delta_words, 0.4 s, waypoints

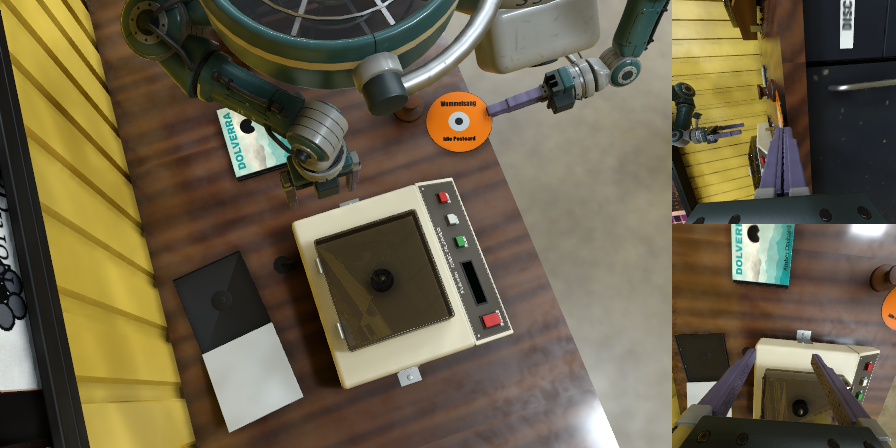R -25 893 296, 0 100 0, 95 0 31, 80. L 283 1022 495, -94 22 -27, 21 98 6, 1. Camera 1034, 0 96 27, 100 0 0

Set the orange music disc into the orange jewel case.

R right 29 up 12 near 6 tipaway 2 cw 9 tipright 12 close 40 L right 6 up 58 near 7 tipaway 0 close 1
